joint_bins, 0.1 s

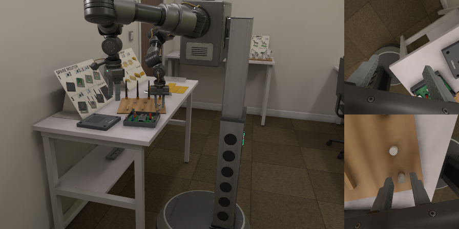R joints 74 18 -122 117 -62 -30 -104, 333 -154 39, 0 0 -100, -94 -34 0, 30. L joints 108 56 -120 136 -72 -4 31, 371 349 238, 1 0 -100, 70 -71 0, 80. Torso joints 855. Base. Camera -197 1456 596, 25 -91 -34, -96 -28 2

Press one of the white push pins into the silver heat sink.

128 128 128 128 128 128 128 70 128 128 128 128 128 128 128 185 128 128 128 128
